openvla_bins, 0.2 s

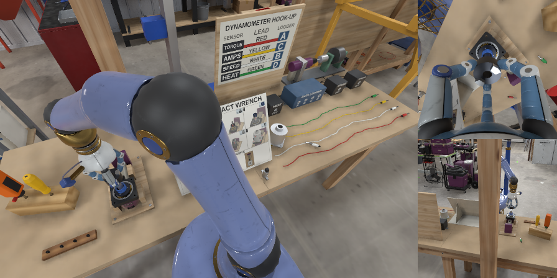R -295 114 602, 0 64 77, -59 -62 52, 42, tips 0 -29 146, 25 14 146, -25 14 146. Base. Camera 733, 0 -64 -77

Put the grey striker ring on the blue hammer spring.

128 130 130 127 128 128 49 128 128 128 128 128 128 128 128 128 128 128 128
